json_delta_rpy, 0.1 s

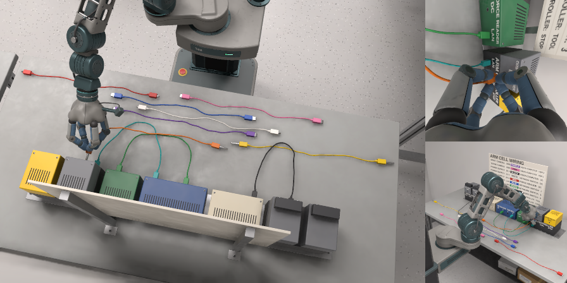R 613 -280 123, 69 -1 -72, 50 -72 48, 11, tips 0 -21 156, 11 0 151, 0 10 151, -21 0 156. Base. Camera 927 152 1248, -33 -5 -94, -17 98 1

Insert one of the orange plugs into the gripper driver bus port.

{"arm": {"position": {"x": 2.2, "y": -0.3, "z": -0.3}, "grip": 0.00}}
